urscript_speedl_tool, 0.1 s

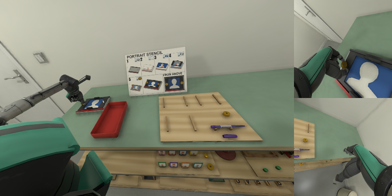R 434 167 111, 0 100 0, 65 0 76, 96, tips 15 -12 123, 21 106 124, 4 106 125, -13 107 122, -28 104 102. L -518 368 547, 0 100 0, 81 0 -58, 15, tips 14 -26 124, 15 -67 125, 7 -45 69, -10 -42 62, -21 -40 56. Base. Head 41 26. Camera 409, -8 58 81, 99 14 0

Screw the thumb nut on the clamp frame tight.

speedl(in_tool([0.000, 0.000, 0.000, 0.00, 0.00, 0.00]), a=5) # right
rq_move(0) # right
set_thumb([0.000, 0.000, 0.000]) # right
set_index([0.000, 0.000, 0.000]) # right
set_middle([0.000, 0.000, 0.000]) # right
set_ring([0.000, 0.000, 0.000]) # right
set_little([0.000, 0.000, 0.000]) # right
speedl(in_tool([0.000, 0.000, 0.000, 0.00, 0.00, 0.00]), a=5) # left
rq_move(255) # left
set_thumb([-0.012, -0.033, -0.008]) # left
set_index([0.008, 0.034, -0.007]) # left
set_middle([0.000, 0.000, 0.000]) # left
set_ring([0.000, 0.000, 0.000]) # left
set_little([0.000, 0.000, 0.000]) # left
set_base([0.000, 0.000, 0.00])
set_head([0.00, 0.00])
